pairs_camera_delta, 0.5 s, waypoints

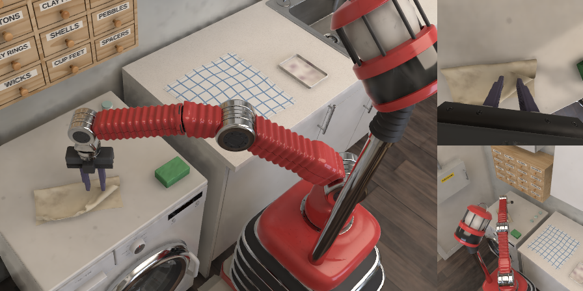R -382 126 1469, -9 64 76, 99 2 10, 34. Camera 2120, 10 -65 -76

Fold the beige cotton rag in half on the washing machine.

position x=-4 y=+13 z=+21 rotation rx=-0.9 ry=+5.8 rz=+6.7
